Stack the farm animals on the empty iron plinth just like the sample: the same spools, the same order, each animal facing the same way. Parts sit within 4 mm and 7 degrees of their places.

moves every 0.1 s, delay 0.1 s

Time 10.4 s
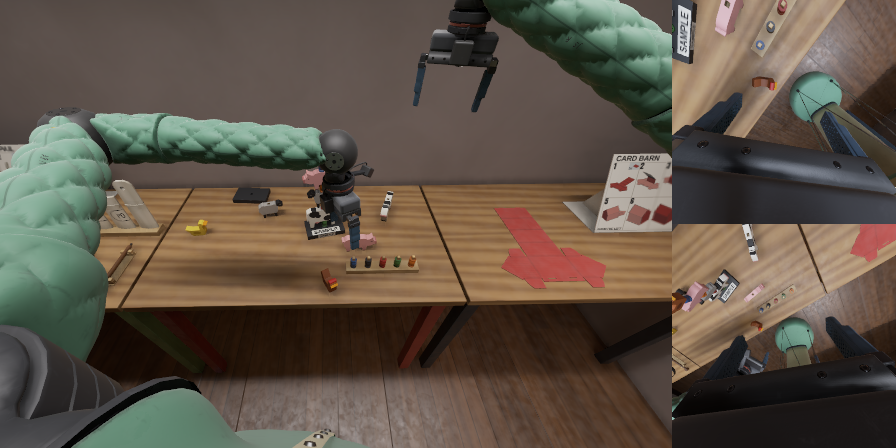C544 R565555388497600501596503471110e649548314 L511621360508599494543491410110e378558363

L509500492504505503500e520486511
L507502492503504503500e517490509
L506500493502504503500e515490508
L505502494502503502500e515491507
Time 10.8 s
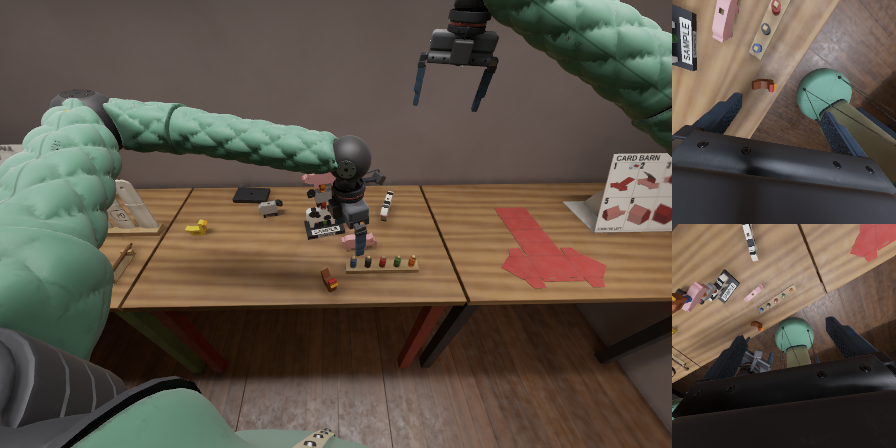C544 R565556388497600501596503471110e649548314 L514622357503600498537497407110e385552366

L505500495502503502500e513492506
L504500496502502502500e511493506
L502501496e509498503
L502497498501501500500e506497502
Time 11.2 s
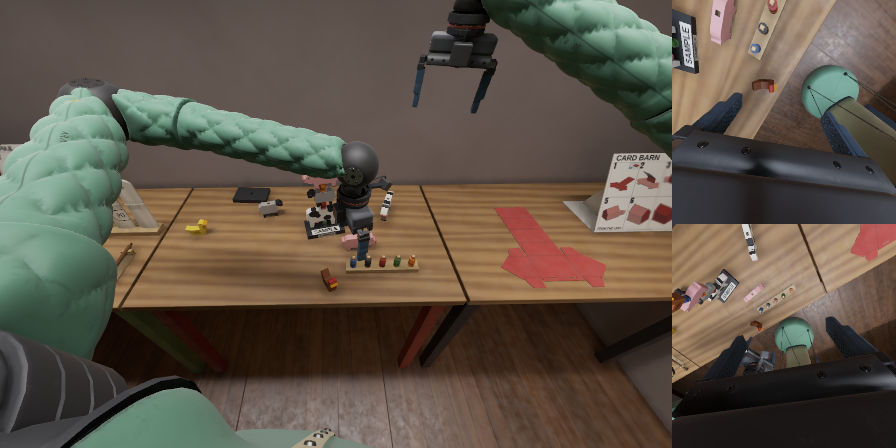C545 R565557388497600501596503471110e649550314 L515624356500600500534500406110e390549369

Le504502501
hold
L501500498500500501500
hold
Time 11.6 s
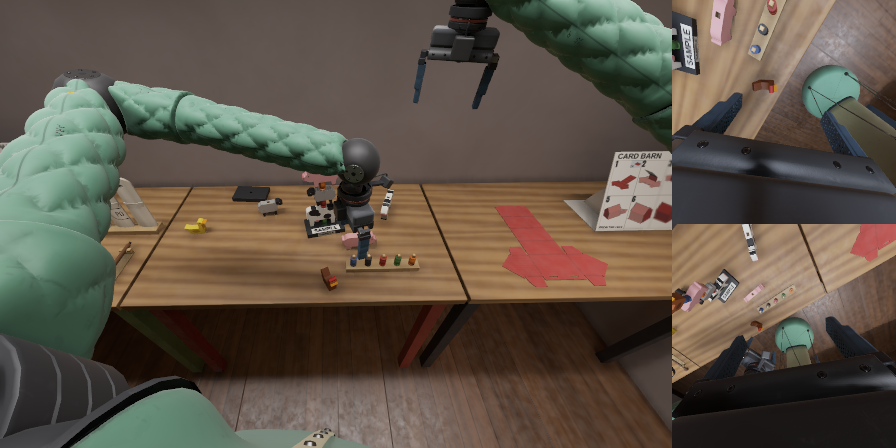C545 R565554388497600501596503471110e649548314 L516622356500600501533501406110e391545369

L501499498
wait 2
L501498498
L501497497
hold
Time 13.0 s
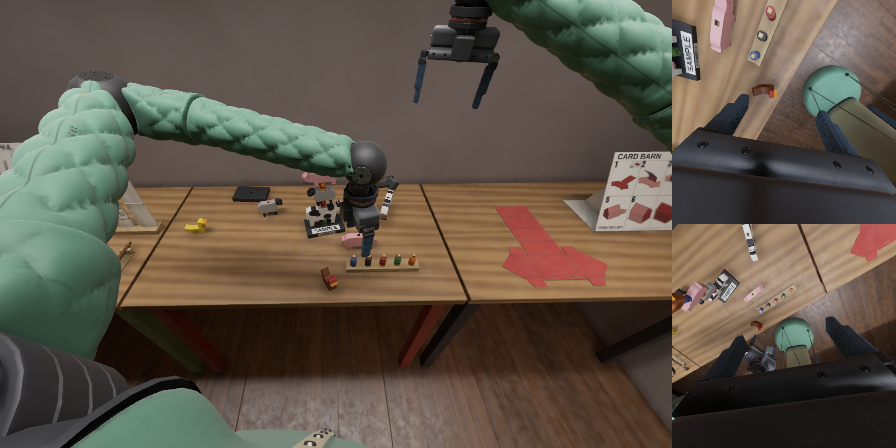C544 R565554388497600501596503471110e649548314 L521626358500600501531501405083e396547371

L537538521500511500500
L539541521501512499500e544521513
L539540521501512499500
L540538522501510500500
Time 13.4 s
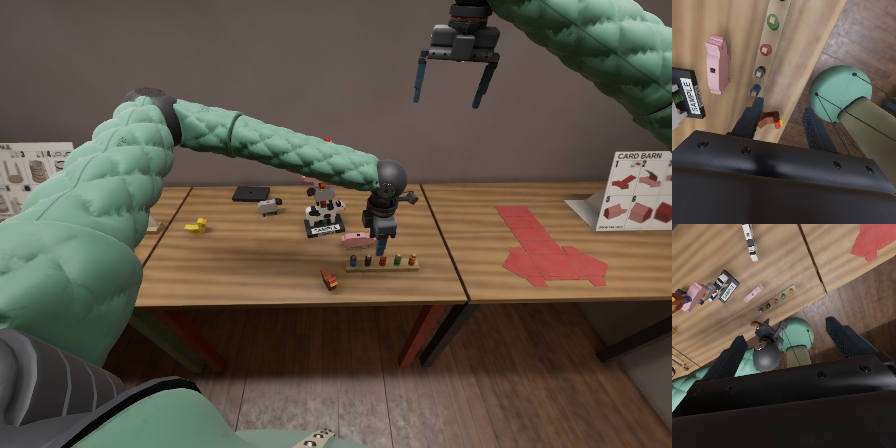C545 R565554388497600501596503471110e648547314 L535641367500600501515501401056e412554376

L540535522501507500500
L535532519501504499500
L527527516
L517519512e524513501
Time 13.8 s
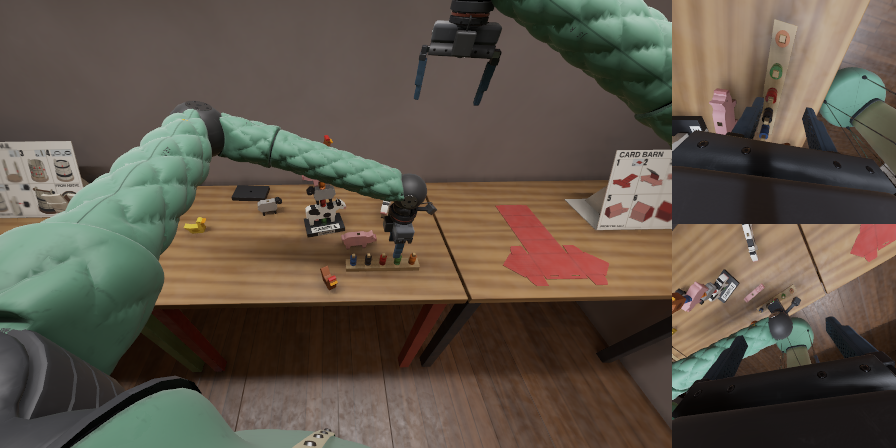C545 R565553388497600501596503471110e648547314 L551656376500600501504501400056e429563380

L509512506e516509500
L504506503
L502505500
hold
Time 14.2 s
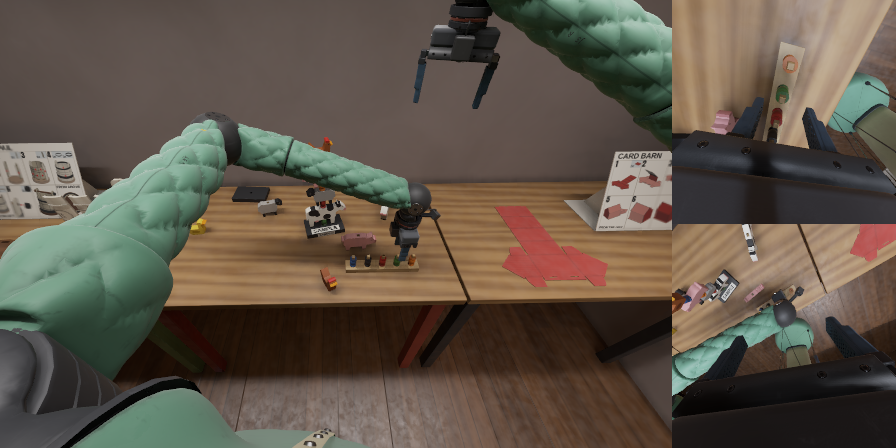C545 R565555388497600501596503471110e648548314 L557665379500600501504501400056e435568380

L500500500
hold
hold
hold
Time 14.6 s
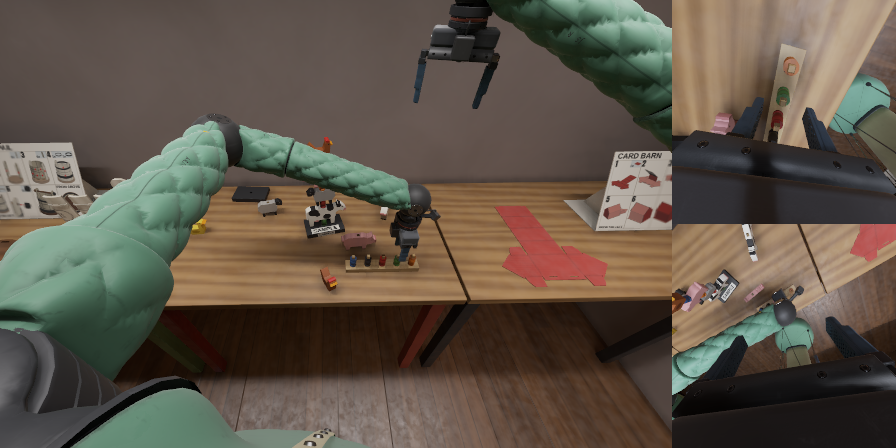C545 R565554388497600501596503471110e648548314 L557666380501600502504502400056e436569380

hold
L499498499
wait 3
L499504500
L499510500
L499516499
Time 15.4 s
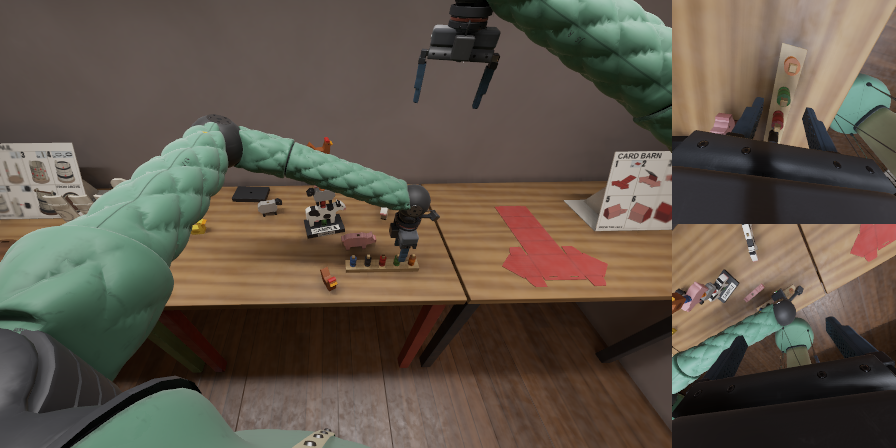C545 R565554388497600501596503471110e648548314 L557667380501600502504502400056e435569380

L499519499
L499519499
L499517499
L499514500500500500500
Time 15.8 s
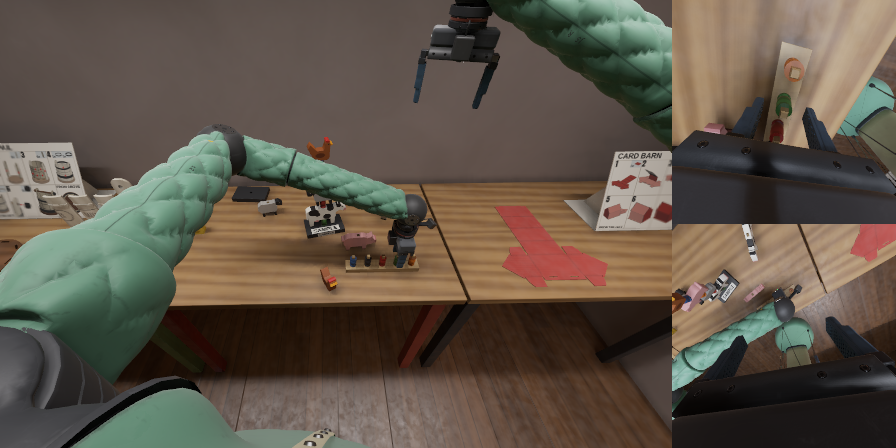C545 R565554388497600501596503471110e648548314 L557675380501600502504502400056e436574379

L499510499e507509499
L499506499e508504500
L500503499e507504500
L500501499e505507499
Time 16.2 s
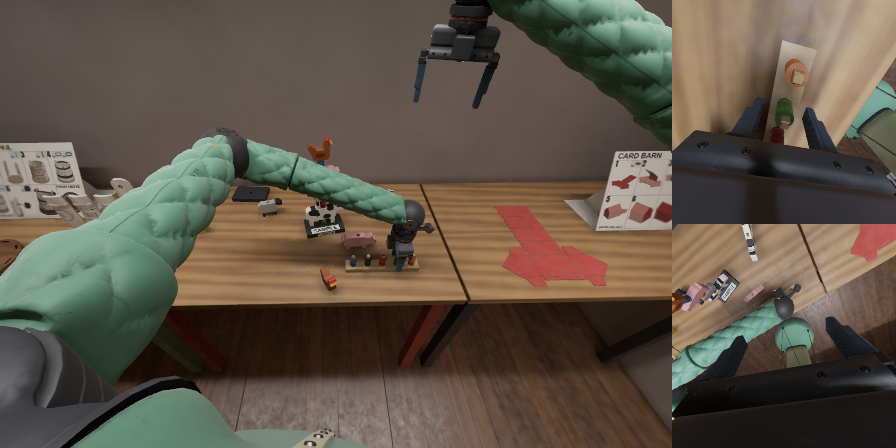C545 R565554388497600501596503471110e648548314 L557680380500600501504501400056e437576379

hold
hold
hold
L500498499500500500460
L500498499500500500460
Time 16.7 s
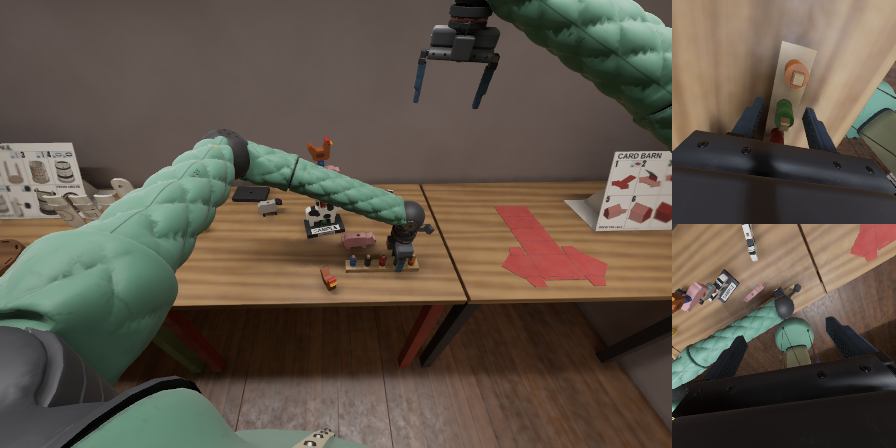C545 R565554388497600501596503471110e648548314 L557680380500600501504501400056e438577379

L499499499500500500460
L499499499500500500465
hold
hold
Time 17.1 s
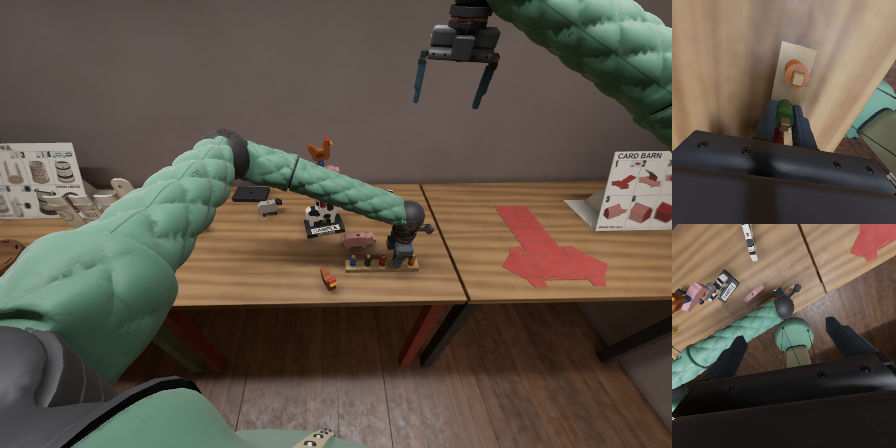C545 R565554388497600501596503471110e648548314 L557680380500600501504501400021e437577379

L500498499
L500495500
L500491500
L499484499
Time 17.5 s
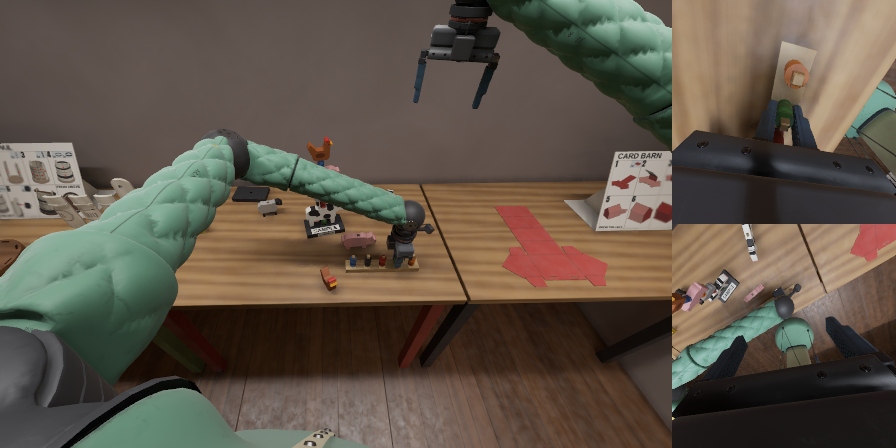C545 R565554388497600501596503471110e648548314 L557680380500600501504501400021e438577379

L499478499
L500477499
L500477499
L499481499e502493501
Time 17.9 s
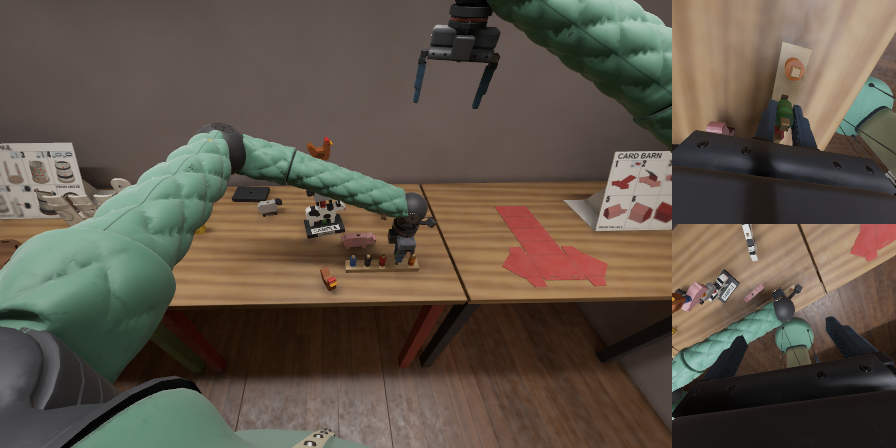C545 R565554388497600501596503471110e648548314 L557672380501600501504501400021e436573379

L499486499e503494501
L500492499
hold
hold
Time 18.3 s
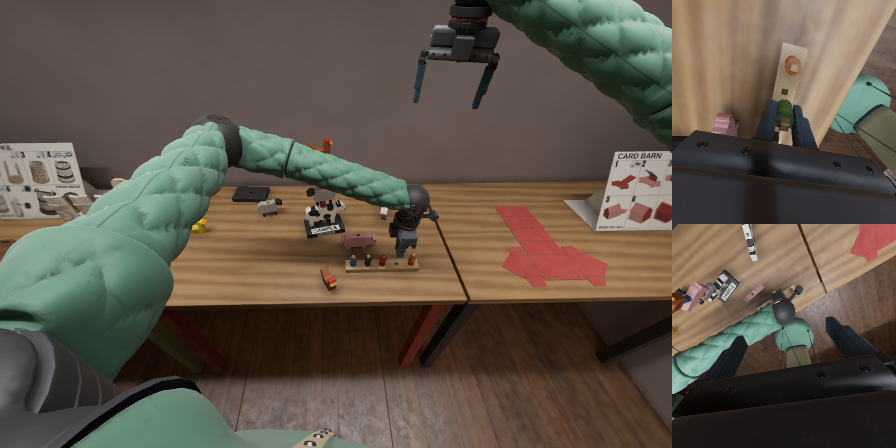C545 R565554388497600501596503471110e648548314 L557667381500600501504501400021e435569380

hold
L499492499
L497484500
L485474502
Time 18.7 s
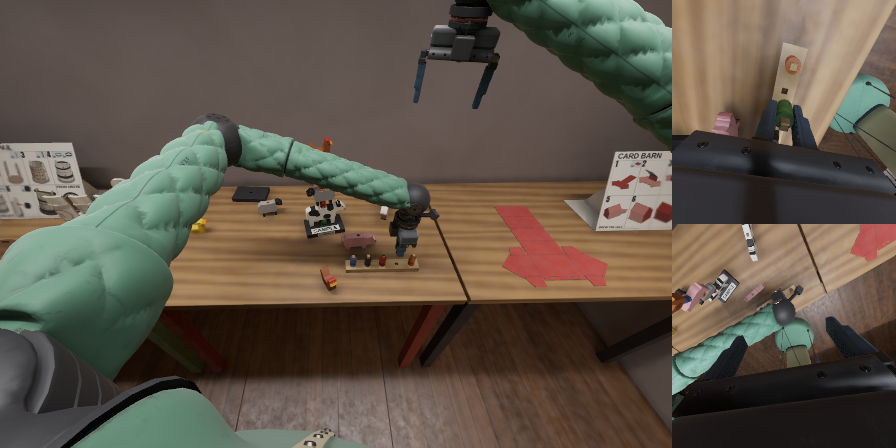C545 R565554388497600501596503471110e648548314 L556665380500600501504501400021e435569380

L471469503
L457466505e459483495
L448468507e452482492
Re497504503 L442469510500501500500e447482489
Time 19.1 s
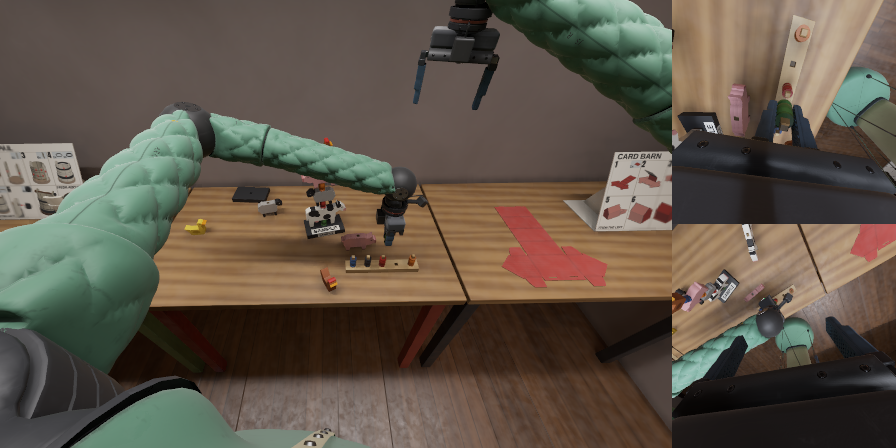C545 R565555388497600501596503471110e648549313 L543653382501600502504502400021e422563378

L442473510e448487486
L440473511500501501500e446489482
L440477511e449490480
L439479511e449491477
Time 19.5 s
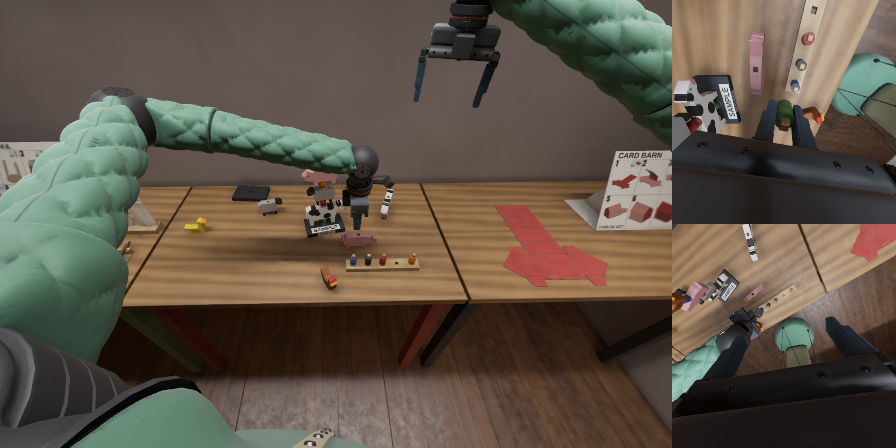C545 R565554388497600501596503471110e648548314 L518640388501600502503502400021e398553372

L439482511500501500500e450496474
L440484512e454498473
L439485516500501501500e456496472
L441490519
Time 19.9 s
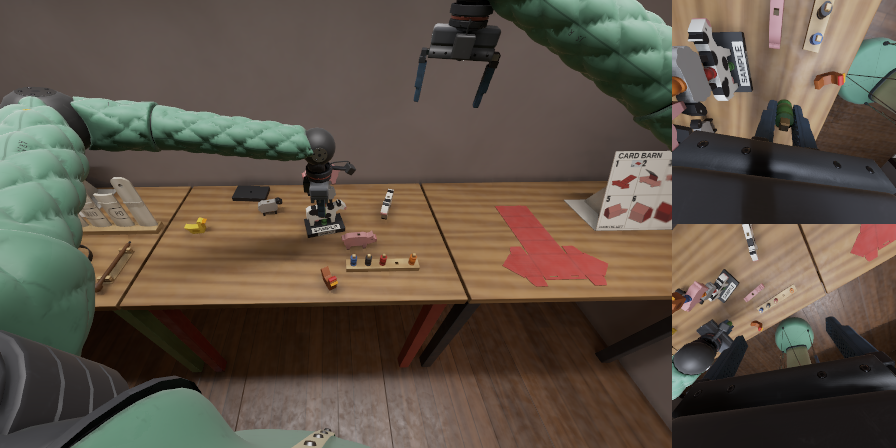C545 R565554388497600501596503471110e649548314 L491633393501600502501502400021e373550359

L445498521
L447506527500501501500
L449512533
Re496501503 L455519538500501500500e492506493
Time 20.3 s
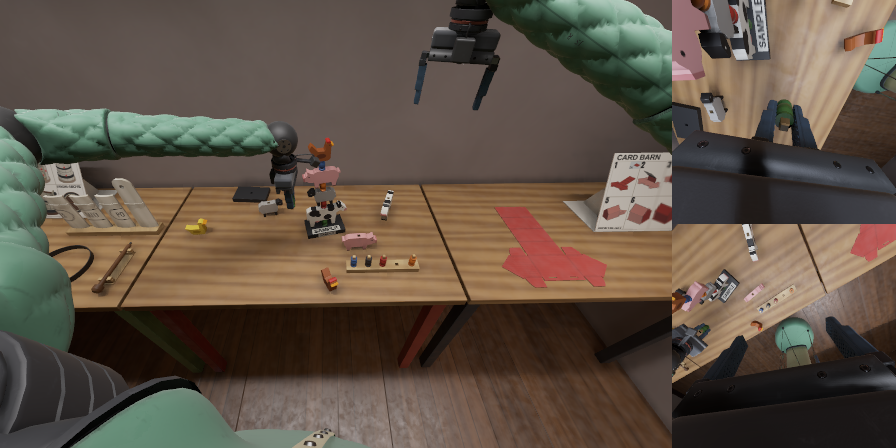C544 R566555388497600501596503471110e650548314 L467635405501600501500501400021e357551347

L461523541e501506501
L465524544e507508507
L466525547501501501500
L467523547
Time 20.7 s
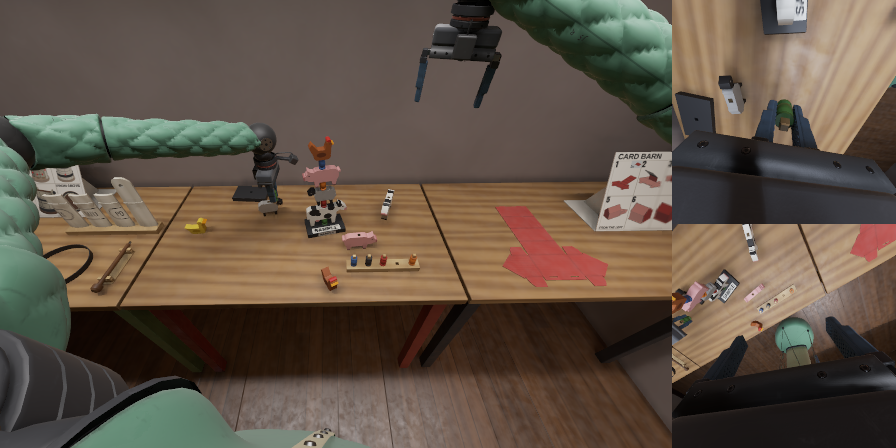C545 R566554388497600501596503471110e650547313 L450645423501600501499501400021e354553344

L467519549501501500500
L466515549e519509516
Re493505506 L465513548
L464513549e526512521
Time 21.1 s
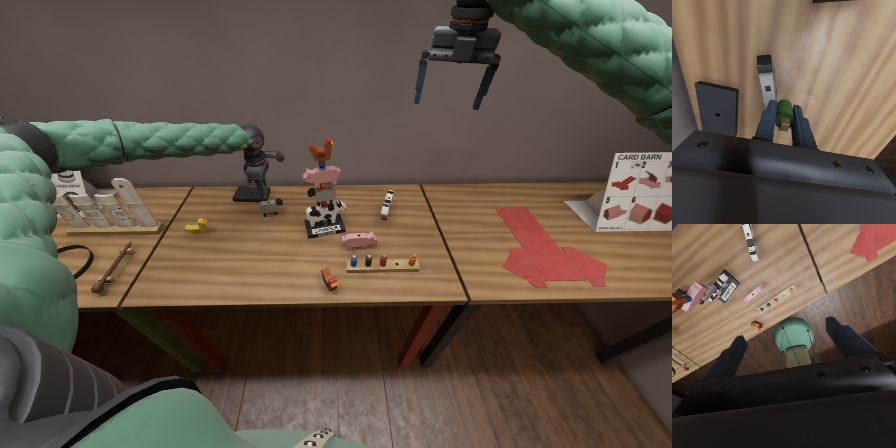C545 R566555388497600501596503471110e650548313 L435654444501600500498500400021e358558347

L463514550501501501500e531515524
L463514551e535517525
L465518548e539524525
L470519541e541525525
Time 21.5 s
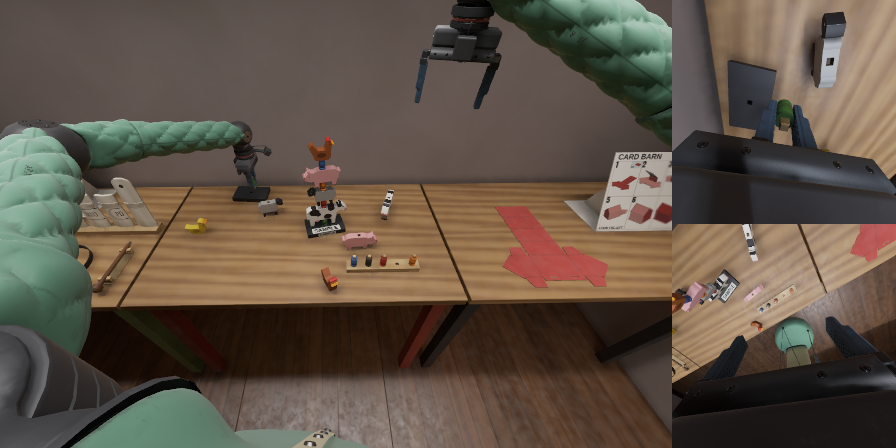C545 R566554388497600501596503471110e650547313 L418661467501600500497500400021e367561354

L477518531e540524522
L486516519e534521517
L494511509e527517512
L499507503501500500500e523514511
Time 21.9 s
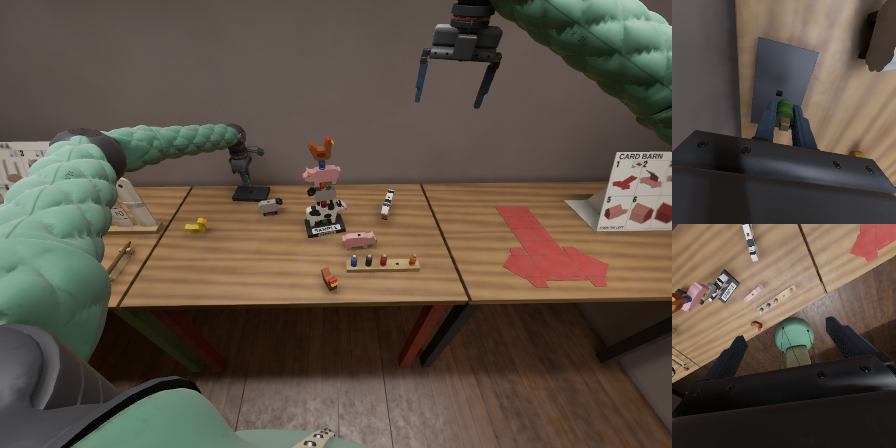C545 R566554387497600501596503471110e650547313 L409669478501600501497501400021e378568360

L500505501e521514509
hold
hold
hold
